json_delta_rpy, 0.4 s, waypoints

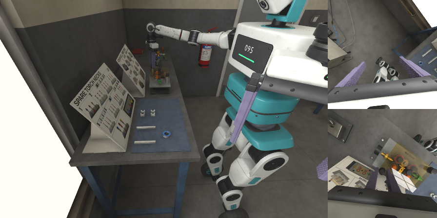R 473 -598 146, 0 0 -100, -35 94 0, 28. L 306 378 323, 0 0 -100, 76 -65 0, 128. Base. Camera 532 523 542, -11 -80 -59, -99 13 1

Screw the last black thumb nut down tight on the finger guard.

{"right": {"position": {"x": 0.5, "y": -0.4, "z": 0.3}, "rotation": {"roll": 0.0, "pitch": 0.0, "yaw": 42.3}}, "left": {"rotation": {"roll": -0.1, "pitch": 0.1, "yaw": -0.5}}}
